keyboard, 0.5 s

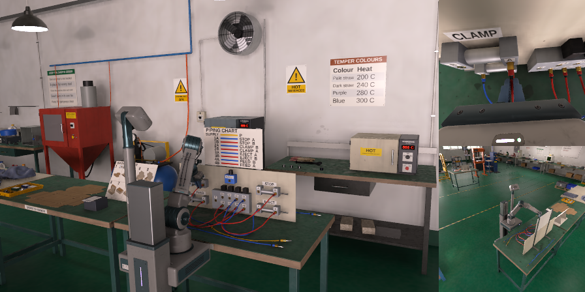R -151 628 2310, 25 87 43, 87 0 -50, 6. Base. Camera 1625, 0 16 99, 100 3 0

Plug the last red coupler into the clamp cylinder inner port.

> a1 s2 x6
